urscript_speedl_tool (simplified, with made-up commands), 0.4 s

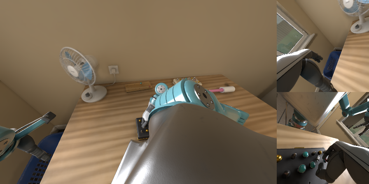R 55 504 279, -5 100 -5, -69 -6 -72, 7, tips 18 31 107, 18 63 108, 6 43 74. L -335 336 100, 0 100 0, 93 0 -38, 96, tips 15 12 123, 21 -106 124, 4 -106 125. Base. Head -68 42. Camera 562, 0 67 75, 100 0 0

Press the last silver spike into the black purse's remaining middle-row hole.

right: speedl(in_tool([-0.001, 0.001, -0.008, 0.00, 0.00, 0.00]), a=5)
right: rq_move(236)
right: set_thumb([0.000, 0.000, 0.000])
right: set_index([0.000, 0.000, 0.000])
right: set_middle([0.000, 0.000, 0.000])
left: speedl(in_tool([0.000, 0.000, 0.000, 0.00, 0.00, 0.00]), a=5)
left: rq_move(0)
left: set_thumb([0.000, 0.000, 0.000])
left: set_index([0.000, 0.000, 0.000])
left: set_middle([0.000, 0.000, 0.000])
set_base([0.000, 0.000, 0.000])
set_head([0.00, 0.00])
